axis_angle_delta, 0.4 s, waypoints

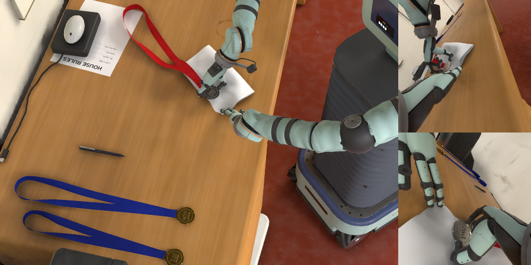R 484 -294 758, 6 0 -100, 100 0 6, 27, tips 13 13 91, 13 68 92, 5 38 53. L 495 -131 749, 9 6 -99, 10 99 6, 25, tips 47 -87 63, 23 -121 81, 3 -129 85. Camera 953 576 2253, -21 -45 -87, -85 52 -6

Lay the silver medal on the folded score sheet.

right position: -0.3 1.0 3.7; rotation: 0.11 0.99 -0.01 2.4; gripper: 1.3; thumb: 0.0 1.0 -0.3; index: 0.2 -1.4 -0.4; middle: 0.0 0.0 0.1
left position: 0.0 0.1 -0.1; rotation: 0.99 -0.08 0.12 0.5; gripper: 2.4; thumb: 0.0 0.0 0.0; index: 0.0 0.0 0.0; middle: 0.0 0.2 0.2
